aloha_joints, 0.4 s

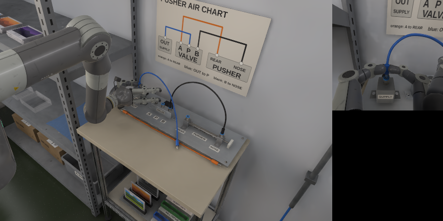R joints -6 75 20 102 30 -104 103, 742 266 110, 97 25 1, 25 -97 1, 4, tips 0 -16 156, 30 126 155, 0 11 159, -30 121 160. Torso joints 879. Camera 207 -579 752, 50 60 -63, 79 -61 5
[-0.112, 1.317, 0.354, 1.783, 0.525, -1.820, 1.799, 0.03, 0.000, -0.016, 0.156, 0.030, 0.126, 0.155, 0.000, 0.011, 0.159, -0.030, 0.121, 0.160, 0.879]

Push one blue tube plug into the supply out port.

[-0.123, 1.329, 0.342, 1.768, 0.528, -1.820, 1.808, 0.00, 0.000, -0.004, 0.149, 0.030, 0.126, 0.155, 0.000, -0.011, 0.145, -0.030, 0.121, 0.160, 0.879]
